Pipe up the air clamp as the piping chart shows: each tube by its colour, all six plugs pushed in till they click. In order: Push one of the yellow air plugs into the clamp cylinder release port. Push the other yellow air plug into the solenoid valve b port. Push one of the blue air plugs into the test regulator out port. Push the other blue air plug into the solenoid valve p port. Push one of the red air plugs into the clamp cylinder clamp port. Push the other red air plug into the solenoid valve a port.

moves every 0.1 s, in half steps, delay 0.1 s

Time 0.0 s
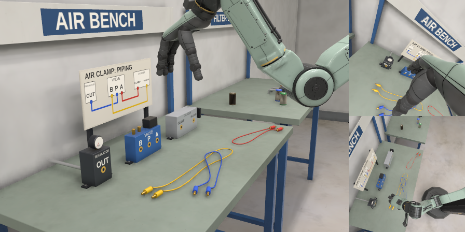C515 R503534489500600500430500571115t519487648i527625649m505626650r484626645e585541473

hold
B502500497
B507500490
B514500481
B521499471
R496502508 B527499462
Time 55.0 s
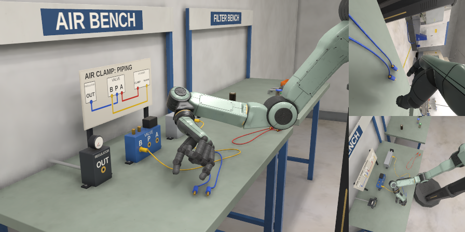C515 R510609493464572441583495444047t520511648i519602649m508552589r487549580e588577540

R502526523483498518500
R502528517486498513500
R501528511489498509500
R500530506
R503530503
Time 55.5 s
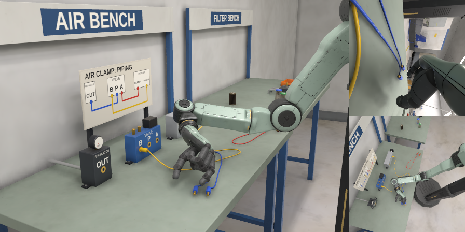C515 R510616497457558431584498446047t520511648i519602649m508552589r487549580e593581544

R512520501
R523510500
R529504500
R530502498
R519502499
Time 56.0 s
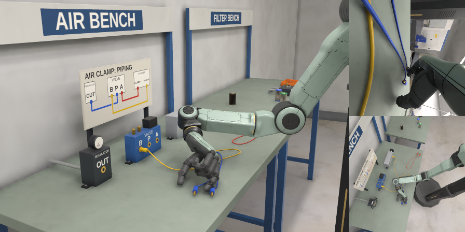C515 R515620497457558430584498446047t520511648i519601649m508552589r487549580e597583544

R506502500i501501501
hold
Ri501501501
hold
Rt500500499i501500499
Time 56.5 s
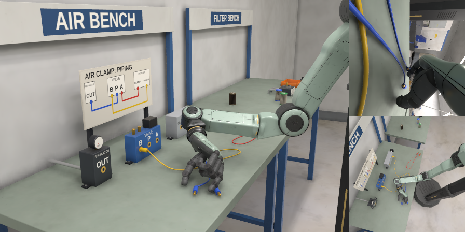C515 R517621497457558430584498446047t520511648i519602650m508552589r487549580e599585543

R499502498t500504494i501498497
Rt500505492i500497494
R499502498i500496491
R499502496t500503493i500496492
R498502493498500499500t501505490i501496492
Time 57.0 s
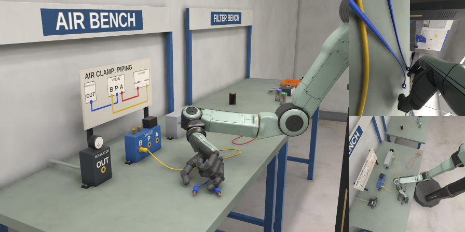C515 R517621497457558430584498446039t520516641i519597644m508552589r487549580e599584543

R496502493t502505490i502496492
R494502490t502505493i502496492
R494502486t501504497i501496495
R494504486499500498500t500503499i500495498
R493504488t500502500i500496500
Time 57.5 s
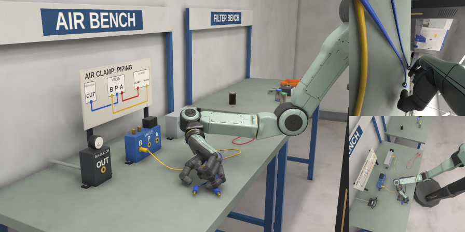C515 R515622494457557430584497446028t522524629i522590631m508552589r487549580e598584543

R493502488t500502500i501495500
R495504488i500495500
R496504491t500504500i500495500
R496502493498500499500t500504500i500495500
R497500495t500504500i500495500
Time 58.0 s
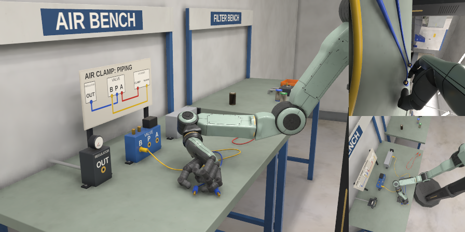C515 R514623491458557430584496446021t522527629i523582631m508552589r487549580e596583541

R499500496t500503500i501495500
R499500496t500503500i501495500
Rt500503500i501495500
R498500499t500504500i500495500
Rt500504500i500495500
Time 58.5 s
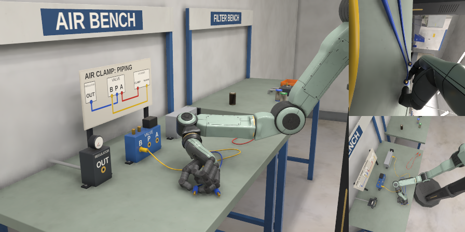C515 R513623490458557429584495447011t522533629i524574631m508552589r487549580e595582541

R500500500t500504500i500495500
Rt500504500i501495500
R500500500501500498500t500499499i500499499
Rt501503498i501496497m500500499r500500499
Rt501507496i501493495m500500496r500500496
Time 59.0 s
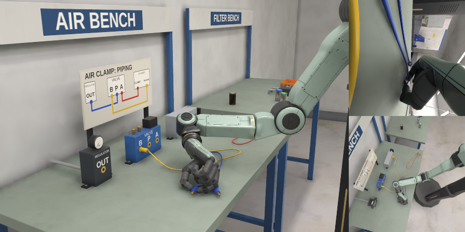C515 R513623490459557429584495446005t522537629i524569631m508552589r487549580e594582541

Rt501510496i502491495
Rt501508497m500500496r500500496
Rt501509497i502490495m500500496r500500497
R500496500500502500500m500500496r500500497
R494478500500508500500m500500496r500501497
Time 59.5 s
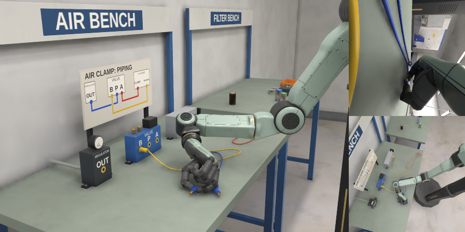C515 R513623490459557429584495447002t523539627i525568630m508552583r487549574e594582541

R482458503499514502500m500500496r500501497
R469456506499522502500
R459464507498532499500i502490495m500501497r500501497
R452472508498536499500
R452478508499536502500
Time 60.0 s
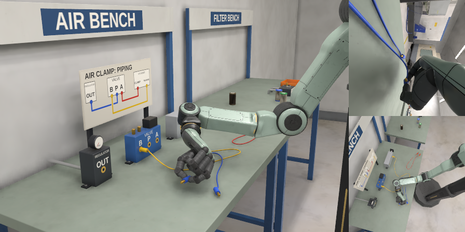C515 R506614491447557438573495432002t523539628i525567631m508553578r487550570e597583542

R452482508499536502500m500501499r500501499
R454484508499538502500
R452488508499538502500
R452490508499538502500
R452490508499536502500
